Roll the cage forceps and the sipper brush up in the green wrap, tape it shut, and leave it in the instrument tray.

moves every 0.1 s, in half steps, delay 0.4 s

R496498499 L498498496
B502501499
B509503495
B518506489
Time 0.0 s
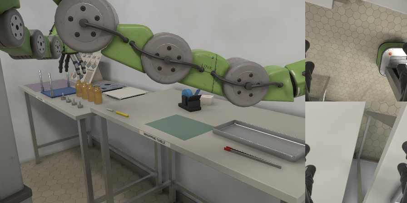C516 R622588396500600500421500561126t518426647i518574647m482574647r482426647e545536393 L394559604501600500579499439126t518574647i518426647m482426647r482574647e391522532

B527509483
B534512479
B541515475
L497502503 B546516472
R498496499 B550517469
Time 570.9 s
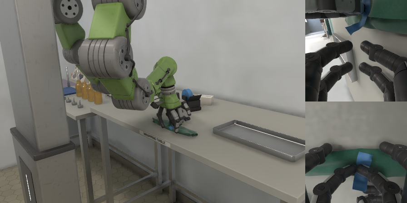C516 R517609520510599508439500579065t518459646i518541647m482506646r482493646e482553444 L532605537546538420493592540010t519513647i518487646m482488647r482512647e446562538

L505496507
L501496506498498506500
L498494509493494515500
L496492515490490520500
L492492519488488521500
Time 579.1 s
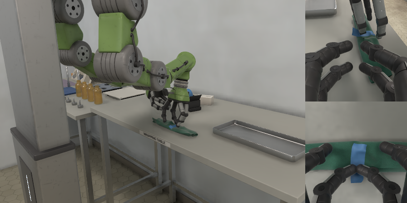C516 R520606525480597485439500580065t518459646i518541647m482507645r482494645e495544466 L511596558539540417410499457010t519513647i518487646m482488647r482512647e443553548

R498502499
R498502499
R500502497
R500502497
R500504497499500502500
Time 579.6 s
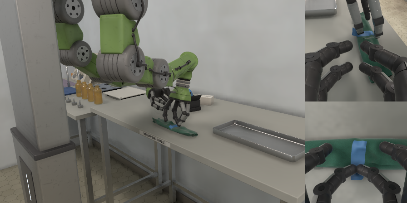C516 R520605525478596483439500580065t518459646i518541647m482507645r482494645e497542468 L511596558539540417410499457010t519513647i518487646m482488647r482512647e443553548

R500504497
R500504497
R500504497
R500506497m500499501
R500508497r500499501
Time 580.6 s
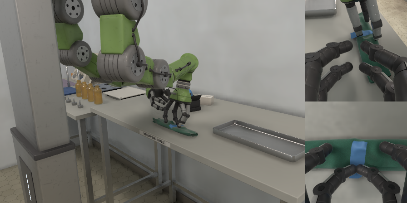C516 R521607526478596483439500580065t518459646i518541647m482506645r482494645e497543469 L511596558539540417410500457010t519513647i518487646m482488647r482512647e443553548

hold
hold
hold
hold
hold
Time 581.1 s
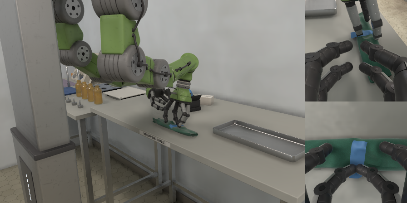C516 R521607526477596483439500580065t518459646i518541647m482506646r482494646e497543469 L511596558539540417410499457010t519513647i518487646m482488647r482512647e443553548

hold
Rm500501501
hold
Rm500502501
R497498498499500502500
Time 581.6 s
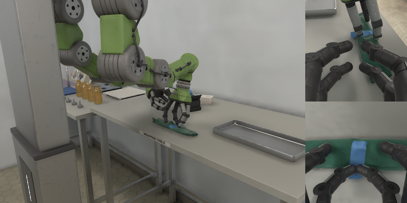C516 R521607525477596483439500580065t518459646i518541647m482506645r482494645e497543469 L511596558539540417410500457010t519513647i518487646m482488647r482512647e443553548

R496496499
R499494502
R502496501499500502500
Rm500499499
R500500500499500502500
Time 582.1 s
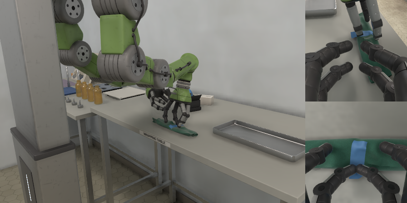C516 R520607525477596482439500580065t518459646i518541647m482506646r482494645e498543469 L511596558539540417410500457010t519513647i518487646m482488647r482512647e443553548

R502500501499500502500
R503502500
R503504500499500502500
R503504500499500502500
R504502501499500502500
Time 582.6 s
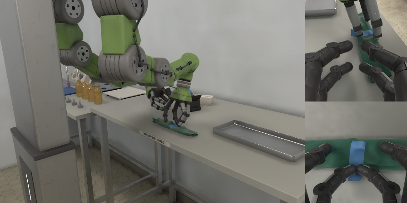C516 R521606526476595481439500579065t518459646i518541647m482507646r482494645e498542471 L511596558539540417410499457010t519513647i518487646m482488647r482512647e443553548

R503504500499500502500
R503504500499500502500
R501504498
R501506498499500502500
R501504498
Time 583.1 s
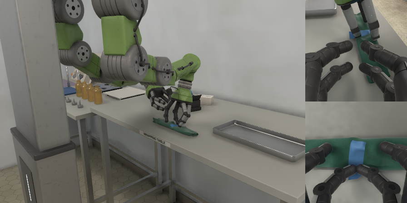C516 R522607527474594480439500579065t518459646i518541647m482507645r482494645e500541473 L511596558539540417410500457010t519513647i518487646m482488647r482512647e443553548

R501502498499500502500
R500502497
R500502497
R501502498499500502500
hold
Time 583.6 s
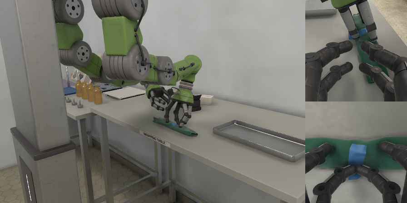C516 R522608527473594479439501579065t518459646i518541647m482506645r482494645e501541474 L511596558539540417410499457010t519513647i518487646m482488647r482512647e443553548

hold
R500500497
hold
R498500496
hold
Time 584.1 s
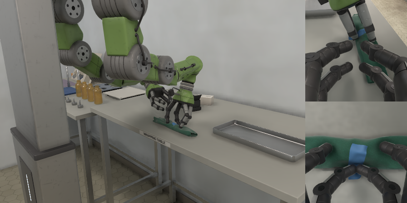C516 R523609527472593478439501579065t518459646i518541647m482507645r482494645e502541475 L511596558539540417410500457010t519513647i518487646m482488647r482512647e443553548

R495500496
R494500495
hold
hold
hold
hold
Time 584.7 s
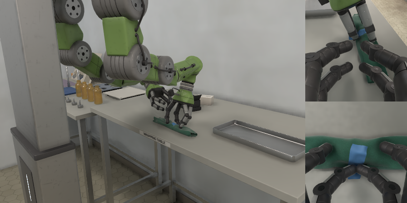C516 R522609527472593478439501579065t518459646i518541647m482507645r482494645e501541475 L511596558539540417410499457010t519513647i518487646m482488647r482512647e443553548

hold
R500494497
R501490498
R502486497
R502486497501500498500
R501486496
R500486497503500500500
R498502499500500500500
